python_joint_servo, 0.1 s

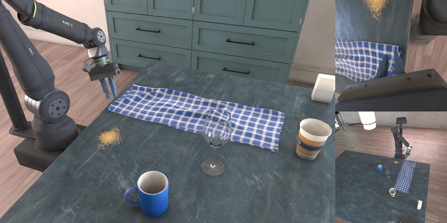R joints -72 -6 131 -26 64 161, 171 177 63, 34 -22 -92, -92 -27 -27, 18. Camera 722 -646 675, -29 76 -58, 94 35 -1
arm.servo_j([-1.248, -0.104, 2.281, -0.448, 1.117, 2.804])
arm.gripper.move(0.018)

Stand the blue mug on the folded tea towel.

arm.servo_j([-1.243, -0.112, 2.273, -0.446, 1.132, 2.792])
